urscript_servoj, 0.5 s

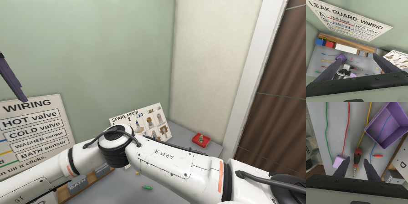R joints 90 -12 -100 67 -89 97 -7, 423 58 66, -2 -28 -96, 100 -8 0, 56. L joints 124 7 -81 48 98 -106 65, 567 64 459, 31 -8 -95, 33 -93 19, 128. Torso joints 393. Base. Camera 136 -66 554, 66 -67 -33, -71 -70 0
servoj([1.5639, -0.2120, -1.7470, 1.1608, -1.5447, 1.6860, -0.1254]) # right
rq_move(144) # right
servoj([2.1576, 0.1257, -1.4053, 0.8294, 1.7056, -1.8448, 1.1354]) # left
rq_move(0) # left
set_torso([0.393])
set_base([0.000, 0.000, 0.0000])

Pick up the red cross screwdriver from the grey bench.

servoj([1.4877, -0.1953, -1.8088, 1.1565, -1.5962, 1.6125, -0.1302]) # right
set_base([0.000, 0.000, 0.0003])
